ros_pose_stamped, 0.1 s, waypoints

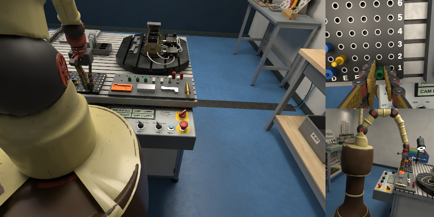R 588 27 942, 0 0 -100, -23 -97 0, 16. Base. Camera -250 -154 1505, 72 -18 -67, -21 -98 4
pose: {position: {x: 0.5878, y: 0.0271, z: 0.9418}, orientation: {x: 0.993, y: -0.117, z: 0.001, w: 0.002}}
gripper: {position: 0.0157}
base: {forward: 0.0000, left: 0.0000, turn_left: 0.000}

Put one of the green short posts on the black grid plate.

pose: {position: {x: 0.5870, y: 0.0271, z: 0.9379}, orientation: {x: 0.993, y: -0.119, z: 0.000, w: -0.001}}
gripper: {position: 0.0000}
base: {forward: -0.0001, left: -0.0004, turn_left: 0.000}
